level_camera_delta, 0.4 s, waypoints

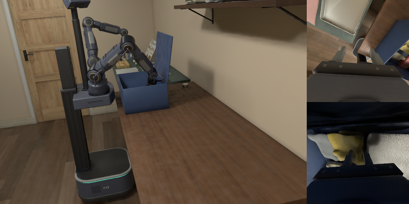R -65 662 2024, -9 91 41, 20 42 -88, 30. L -277 424 2471, 0 100 0, 54 0 -84, 75. Base. Camera 711, -3 33 94, 100 8 0

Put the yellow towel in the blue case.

R502464486498500500505 L500500500500500500500 B500500500
